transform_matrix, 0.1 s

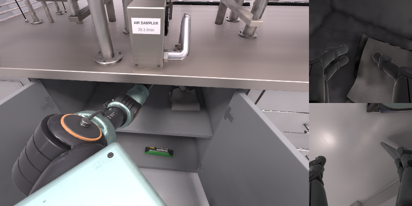R 328 -237 349, 0 0 -100, 0 100 0, 126, tips 0 -75 146, 12 74 147, -12 74 147. L 711 496 455, 67 -25 -70, -36 -93 -2, 45, tips 0 32 145, 12 -31 146, -12 -30 146. Head 50 44. Camera 105 64 1021, 46 55 -70, 76 -64 0
right matrix: -1.000 0.000 -0.002 0.328 0.000 1.000 -0.001 -0.237 0.002 -0.001 -1.000 0.349; gripper: 0.126; thumb: 0.000 -0.075 0.146; index: 0.012 0.074 0.147; middle: -0.012 0.074 0.147
left matrix: 0.648 -0.358 0.673 0.711 -0.260 -0.934 -0.246 0.496 0.716 -0.016 -0.698 0.455; gripper: 0.045; thumb: 0.000 0.032 0.145; index: 0.012 -0.031 0.146; middle: -0.012 -0.030 0.146
head: 0.870 0.769

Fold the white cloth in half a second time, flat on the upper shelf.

right matrix: -1.000 0.000 -0.001 0.328 0.000 1.000 0.000 -0.237 0.001 0.000 -1.000 0.348
left matrix: 0.655 -0.283 0.700 0.720 -0.223 -0.958 -0.179 0.496 0.722 -0.039 -0.691 0.475; middle: -0.012 -0.030 0.147
